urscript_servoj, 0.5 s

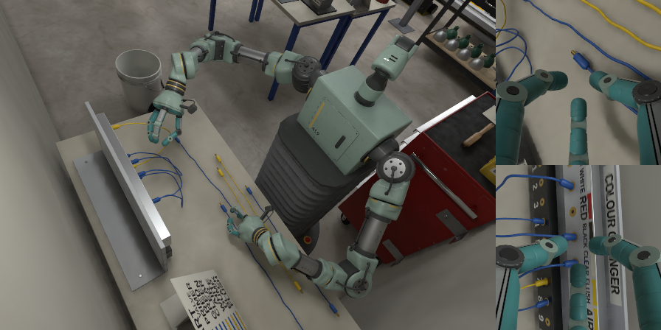R joints 64 62 -50 109 101 -61 75, 589 -248 281, 63 56 -54, 78 -46 43, 26, tips 0 -21 147, 18 10 147, -19 11 146. L joints 38 34 -46 108 106 -80 42, 439 20 65, -1 -78 -63, -86 33 -39, 26, tips 0 21 147, 18 -11 147, -18 -10 146. Torso joints 361. Base. Camera 785 269 1018, -44 -35 -83, -81 55 20
servoj([1.1215, 1.0905, -0.8696, 1.9041, 1.7556, -1.0693, 1.3133]) # right
rq_move(208) # right
set_thumb([0.000, -0.021, 0.147]) # right
set_index([0.018, 0.010, 0.147]) # right
set_middle([-0.019, 0.011, 0.146]) # right
servoj([0.6568, 0.5873, -0.8058, 1.8898, 1.8513, -1.3945, 0.7295]) # left
rq_move(209) # left
set_thumb([0.000, 0.021, 0.147]) # left
set_index([0.018, -0.011, 0.147]) # left
set_middle([-0.018, -0.010, 0.146]) # left
set_torso([0.361])
set_base([0.000, 0.000, 0.0000])

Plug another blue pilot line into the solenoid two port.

servoj([1.1219, 1.0901, -0.8696, 1.9041, 1.7545, -1.0699, 1.3153]) # right
set_index([0.018, 0.011, 0.146]) # right
set_middle([-0.019, 0.011, 0.147]) # right
servoj([0.6414, 0.4964, -0.8453, 1.8463, 1.7510, -1.3672, 0.7399]) # left
rq_move(208) # left
set_index([0.017, -0.010, 0.147]) # left
